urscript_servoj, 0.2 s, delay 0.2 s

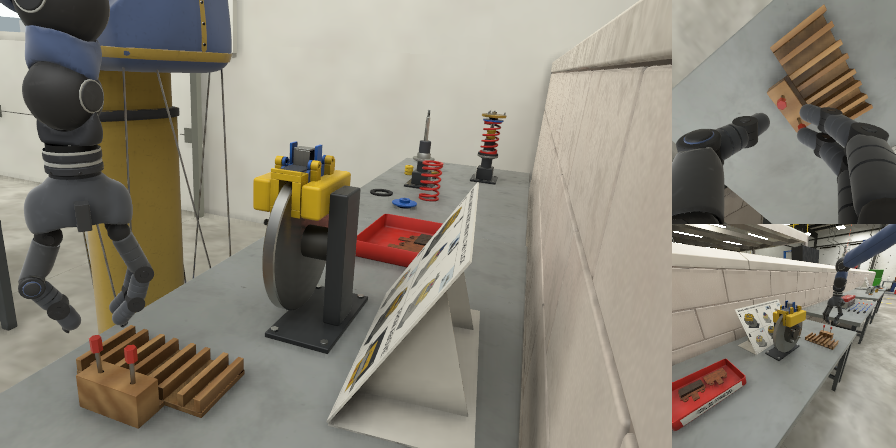R joints 90 55 -123 75 -57 9 45, 787 -621 149, 1 3 -100, 39 92 3, 34, tips 0 -29 177, 15 28 179, -15 27 178. Torso joints 888. Base. Camera 1347 -891 463, -56 77 -31, 80 60 6
servoj([1.5659, 0.9671, -2.1441, 1.3015, -0.9916, 0.1617, 0.7810])
rq_move(199)
set_thumb([0.000, -0.029, 0.177])
set_index([0.015, 0.028, 0.179])
set_middle([-0.015, 0.027, 0.178])
set_torso([0.888])
set_base([0.000, 0.000, 0.0000])

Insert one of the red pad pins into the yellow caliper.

servoj([1.5005, 0.9657, -2.1054, 1.2607, -0.9694, 0.1763, 0.8921])
rq_move(219)
set_thumb([0.000, -0.022, 0.176])
set_index([0.015, 0.021, 0.178])
set_middle([-0.015, 0.022, 0.178])
set_base([0.000, 0.000, 0.0005])
